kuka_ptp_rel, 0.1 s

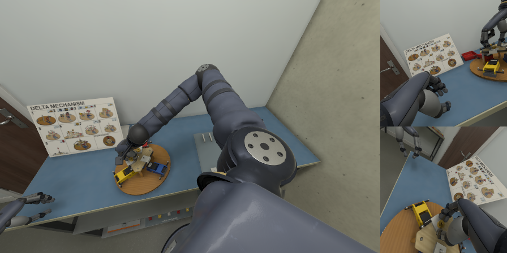R joints 94 50 -119 119 40 -49 75, 500 -163 129, 0 -1 -100, 95 30 -1, 23, tips 13 27 124, 24 65 126, 6 65 125, -10 41 57, -22 40 52. L joints 36 31 -31 74 90 -56 -38, 612 143 101, -1 -47 -88, -68 65 -34, 20, tips 15 -30 124, 21 -64 126, 4 -64 125, -12 -65 122, -27 -67 110. Torso joints 798. Base. Head -55 46. Camera 96 -67 661, 40 -57 -72, -82 -57 0

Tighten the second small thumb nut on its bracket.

R: PTP_REL {A1 3.18, A2 -0.69, A3 -3.87, A4 -2.11, A5 7.72, A6 7.19, A7 -12.11}
R: GRIP(21.7)
R: SET_index({index_x 0.0, index_y -1.1, index_z 0.0})
R: SET_middle({middle_x 1.0, middle_y -0.4, middle_z -0.1})
R: SET_little({little_x -0.9, little_y -0.1, little_z -1.0})
L: GRIP(19.4)
